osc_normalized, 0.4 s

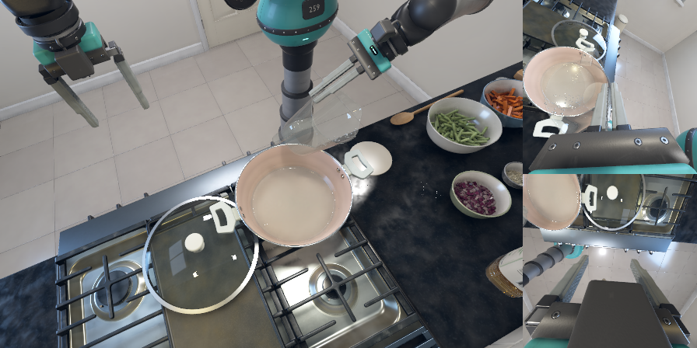R 297 -514 392, -1 0 -100, 0 -100 0, 80. L 360 -147 313, -19 -77 -61, -86 -18 49, 5. Camera 733 -397 720, -52 14 -84, 40 91 -9

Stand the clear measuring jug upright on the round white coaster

[0.000, 0.000, 0.000, 0.000, 0.000, 0.000, -1.00, -0.148, 0.551, -0.123, 0.280, -0.600, -0.182, 1.00]
